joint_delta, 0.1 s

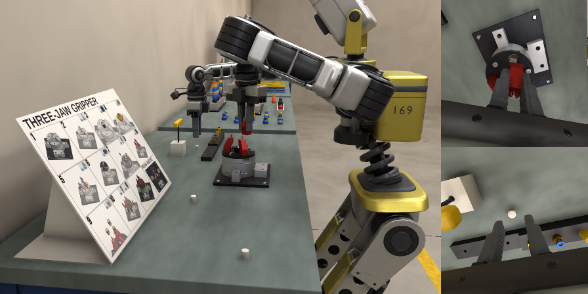R joints 94 47 -97 80 -87 87 34, 520 -287 921, 0 0 -100, -1 -100 0, 30. L joints 114 8 -97 105 -68 81 -29, 327 -39 1003, 0 1 -100, -85 53 0, 15. Torso joints 379. Base. Camera 242 1135 1257, 13 -96 -26, -99 -13 0

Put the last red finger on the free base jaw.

R500500500500500500500500 L498497499496499500498485
